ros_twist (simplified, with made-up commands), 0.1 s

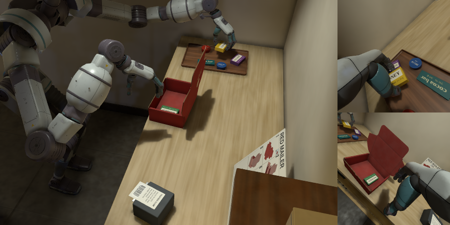R 618 -201 1030, 0 0 -100, 97 25 0, 101, tips 22 -2 154, 30 118 155, 6 119 155. L 895 498 890, 0 0 -100, -95 31 0, 49, tips 22 -20 153, 30 -90 154, 6 -90 154. Base. Camera 969 -1324 1979, -15 72 -67, 97 23 2

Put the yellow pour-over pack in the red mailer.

right_twist: {linear: {x: 0.000, y: 0.000, z: 0.000}, angular: {x: 0.00, y: 0.00, z: 0.00}}
right_gripper: {position: 0.101}
right_thumb: {thumb_x: 0.000, thumb_y: 0.000, thumb_z: 0.000}
right_index: {index_x: 0.000, index_y: 0.000, index_z: 0.000}
right_middle: {middle_x: 0.000, middle_y: 0.000, middle_z: 0.000}
left_twist: {linear: {x: -0.036, y: -0.049, z: 0.161}, angular: {x: 0.00, y: 0.00, z: 0.00}}
left_gripper: {position: 0.034}
left_thumb: {thumb_x: 0.000, thumb_y: 0.000, thumb_z: 0.000}
left_index: {index_x: 0.000, index_y: 0.000, index_z: 0.000}
left_middle: {middle_x: 0.000, middle_y: 0.000, middle_z: 0.000}
cmd_vel: {linear: {x: 0.000, y: 0.000}, angular: {z: 0.00}}
